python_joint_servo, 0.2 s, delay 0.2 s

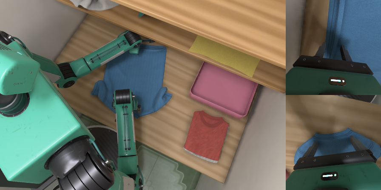R joints 6 10 -53 105 11 -97 12, 349 1 24, 4 4 -100, -67 74 0, 110. L joints 16 3 -11 81 -10 -85 -38, 620 252 30, 25 23 -94, -70 -63 -34, 50. Torso joints 822. Base. Camera 174 -379 1265, 22 29 -93, 77 -64 -2
right.servo_j([0.105, 0.179, -0.924, 1.825, 0.183, -1.687, 0.216])
right.gripper.move(0.110)
left.servo_j([0.284, 0.055, -0.189, 1.421, -0.167, -1.477, -0.667])
left.gripper.move(0.050)
torso.move(0.822)
base.move(0.000, 0.000, 0.000)

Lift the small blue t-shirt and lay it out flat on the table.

right.servo_j([0.103, 0.179, -0.926, 1.816, 0.181, -1.677, 0.215])
left.servo_j([0.287, 0.056, -0.189, 1.410, -0.166, -1.469, -0.667])
